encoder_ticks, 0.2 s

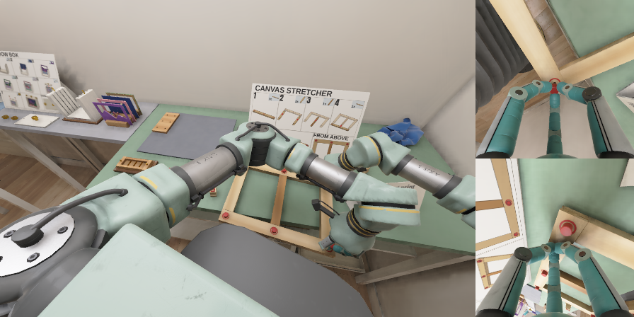R joints 77 28 -89 89 -123 73 44, 574 -54 882, 20 33 -92, -98 7 -19, 0, tips 0 -6 146, 4 3 146, -6 2 147. L joints 76 -7 -90 100 -142 115 81, 340 -135 898, 0 0 -100, 98 22 0, 10, tips 0 13 146, 12 -7 146, -11 -6 146. Torso joints 385. Base. Head 27 48. Camera 93 33 1418, 59 30 -75, 45 -89 0
2923,2363,1035,3063,643,2884,2546,0,0,-6,146,4,3,146,-6,2,147,2916,1967,1022,3185,436,3356,2971,10,0,13,146,12,-7,146,-11,-6,146,385,0,0,2048,2354,2595

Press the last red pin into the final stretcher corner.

2915,2358,1031,3053,642,2879,2543,48,0,23,124,-31,-18,110,32,-18,109,2912,1968,1020,3182,435,3353,2968,0,1,1,140,-3,4,137,1,2,138,385,0,0,2048,2354,2595
